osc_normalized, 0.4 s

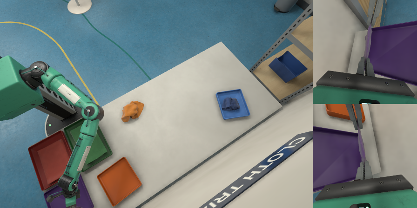R 804 -105 926, 49 47 -73, 83 0 56, 3. L 803 30 927, 50 -47 -73, -83 -1 -56, 4. Base. Camera 880 557 2015, -31 17 -94, 52 85 -1

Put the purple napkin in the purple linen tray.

[-0.175, 0.000, -0.110, -0.007, -0.041, 0.000, 1.00, -0.177, 0.003, -0.105, 0.007, -0.038, -0.006, 0.94, 0.000, 0.000, 0.000]
